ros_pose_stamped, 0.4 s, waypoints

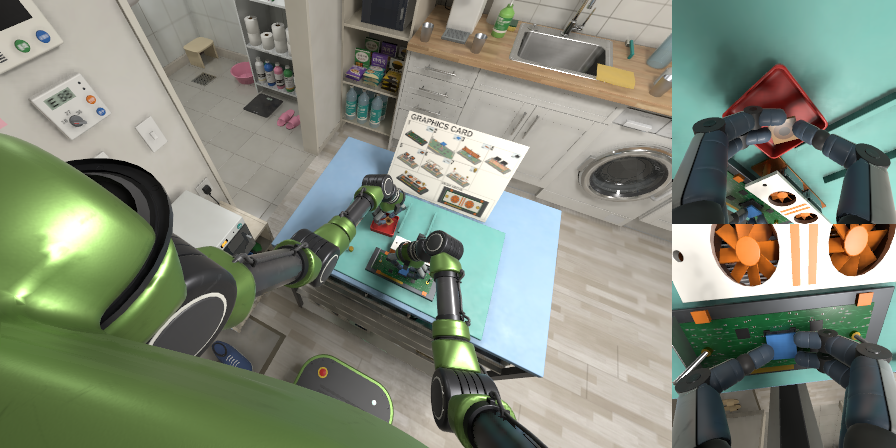R 520 -9 40, 0 -6 -100, -1 -100 6, 19, tips 0 -19 129, 12 18 132, -12 18 131. L 684 122 42, 0 0 -100, 77 -64 0, 13, tips 0 17 130, 12 -7 130, -12 -20 131. Base. Camera 96 32 917, 47 24 -85, 46 -89 0
right_pose: {position: {x: 0.5195, y: -0.0086, z: 0.0400}, orientation: {x: 1.000, y: -0.007, z: 0.001, w: 0.029}}
right_gripper: {position: 0.0193}
right_thumb: {thumb_x: 0.0000, thumb_y: -0.0185, thumb_z: 0.1294}
right_index: {index_x: 0.0115, index_y: 0.0179, index_z: 0.1315}
right_middle: {middle_x: -0.0115, middle_y: 0.0179, middle_z: 0.1313}
left_pose: {position: {x: 0.6839, y: 0.1220, z: 0.0423}, orientation: {x: 0.905, y: 0.424, z: -0.001, w: 0.000}}
left_gripper: {position: 0.0131}
left_thumb: {thumb_x: 0.0000, thumb_y: 0.0170, thumb_z: 0.1296}
left_index: {index_x: 0.0115, index_y: -0.0066, index_z: 0.1295}
left_middle: {middle_x: -0.0115, middle_y: -0.0198, middle_z: 0.1307}
base: {forward: 0.0000, left: 0.0000, turn_left: 0.000}

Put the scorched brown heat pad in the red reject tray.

right_pose: {position: {x: 0.5186, y: -0.0068, z: 0.0337}, orientation: {x: 0.999, y: -0.013, z: 0.001, w: 0.029}}
right_gripper: {position: 0.0041}
right_thumb: {thumb_x: 0.0000, thumb_y: -0.0143, thumb_z: 0.1272}
right_index: {index_x: 0.0115, index_y: 0.0139, index_z: 0.1302}
right_middle: {middle_x: -0.0115, middle_y: 0.0141, middle_z: 0.1291}
left_pose: {position: {x: 0.6843, y: 0.1204, z: 0.0252}, orientation: {x: 0.907, y: 0.421, z: -0.002, w: 0.000}}
left_gripper: {position: 0.0101}
left_thumb: {thumb_x: 0.0000, thumb_y: 0.0150, thumb_z: 0.1284}
left_index: {index_x: 0.0115, index_y: -0.0059, index_z: 0.1296}
left_middle: {middle_x: -0.0115, middle_y: -0.0173, middle_z: 0.1298}
